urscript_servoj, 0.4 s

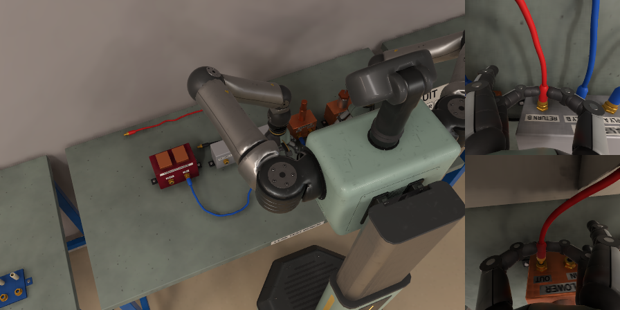R joints 90 54 -121 117 -58 -14 58, 421 -260 32, 4 6 -100, -2 100 5, 8, tips 0 -15 127, 23 78 145, 0 10 129, -23 78 145. L joints 96 14 -126 110 -55 -8 91, 426 68 34, 3 0 -100, 0 100 0, 7, tips 0 15 128, 23 -78 145, 0 -10 130, -23 -89 140. Torso joints 836. Base. Camera -351 479 1372, 52 -16 -84, -36 -93 -4
servoj([1.5748, 0.9388, -2.1091, 2.0415, -1.0147, -0.2373, 1.0112]) # right
rq_move(239) # right
set_thumb([0.000, -0.015, 0.127]) # right
set_index([0.023, 0.078, 0.145]) # right
set_middle([0.000, 0.010, 0.129]) # right
set_ring([-0.023, 0.078, 0.145]) # right
servoj([1.6759, 0.2524, -2.2058, 1.9132, -0.9638, -0.1309, 1.5928]) # left
rq_move(241) # left
set_thumb([0.000, 0.015, 0.128]) # left
set_index([0.023, -0.078, 0.145]) # left
set_middle([0.000, -0.010, 0.130]) # left
set_ring([-0.023, -0.089, 0.140]) # left
set_torso([0.836])
set_base([0.000, 0.000, 0.0000])

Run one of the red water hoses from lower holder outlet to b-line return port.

servoj([1.5738, 0.9270, -2.1036, 2.0147, -1.0150, -0.2198, 0.9995]) # right
rq_move(255) # right
set_thumb([0.000, -0.004, 0.122]) # right
set_index([0.023, 0.079, 0.144]) # right
set_middle([0.000, -0.011, 0.115]) # right
set_ring([-0.023, 0.079, 0.145]) # right
rq_move(255) # left
set_thumb([0.000, 0.003, 0.121]) # left
set_middle([0.000, 0.011, 0.116]) # left
